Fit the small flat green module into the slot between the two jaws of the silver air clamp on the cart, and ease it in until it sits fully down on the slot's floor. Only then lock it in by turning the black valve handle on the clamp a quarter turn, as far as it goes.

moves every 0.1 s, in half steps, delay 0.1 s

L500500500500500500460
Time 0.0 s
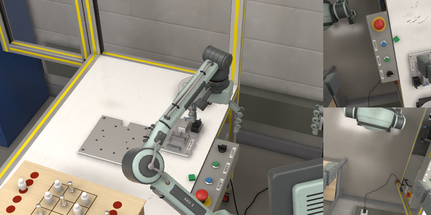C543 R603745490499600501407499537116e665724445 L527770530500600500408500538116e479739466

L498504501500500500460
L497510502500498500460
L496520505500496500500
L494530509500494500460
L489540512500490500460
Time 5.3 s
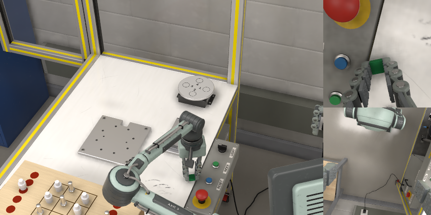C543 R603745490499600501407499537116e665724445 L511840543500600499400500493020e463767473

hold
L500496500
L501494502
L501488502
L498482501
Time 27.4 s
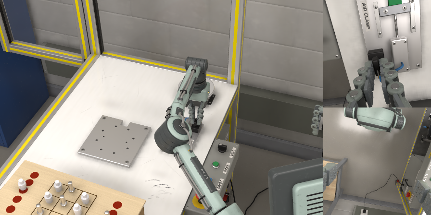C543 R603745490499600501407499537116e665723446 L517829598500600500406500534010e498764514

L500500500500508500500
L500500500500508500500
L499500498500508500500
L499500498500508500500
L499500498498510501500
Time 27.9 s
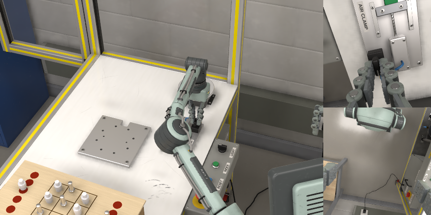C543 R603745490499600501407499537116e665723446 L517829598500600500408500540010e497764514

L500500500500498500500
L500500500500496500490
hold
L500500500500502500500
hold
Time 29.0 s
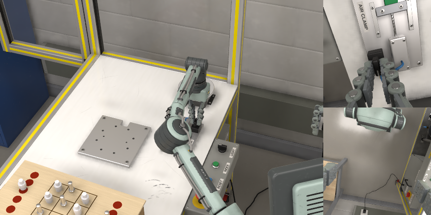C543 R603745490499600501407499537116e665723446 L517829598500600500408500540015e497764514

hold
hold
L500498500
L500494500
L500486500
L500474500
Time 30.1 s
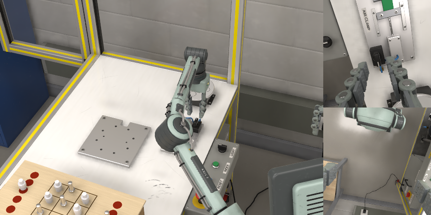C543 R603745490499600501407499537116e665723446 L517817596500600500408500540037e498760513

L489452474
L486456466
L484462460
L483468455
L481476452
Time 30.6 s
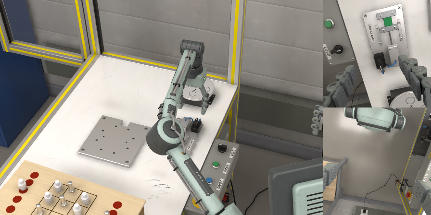C543 R603745490499600501407499537116e665723446 L513804587500600500408500540070e492756506

L482482449
L484488453
L486490463
L492494474
L496498483
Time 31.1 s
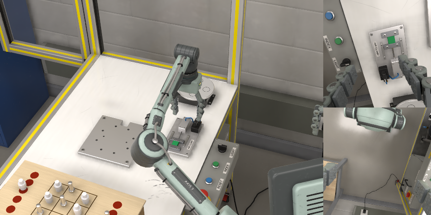C543 R603745490499600501407499537116e665723446 L509800575500600500408500540070e482757496

L497500492
hold
hold
hold
hold
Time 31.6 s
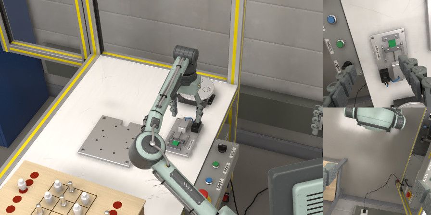C543 R603745490499600501407499537116e665723446 L508800574500600500408500540070e480757495

hold
hold
hold
hold
hold
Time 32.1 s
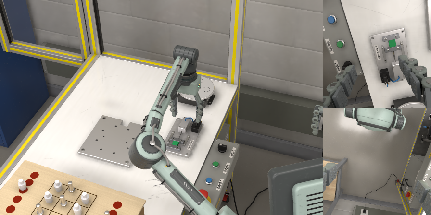C543 R603745490499600501407499537116e665723446 L508800574500600500408500540070e480757495

done
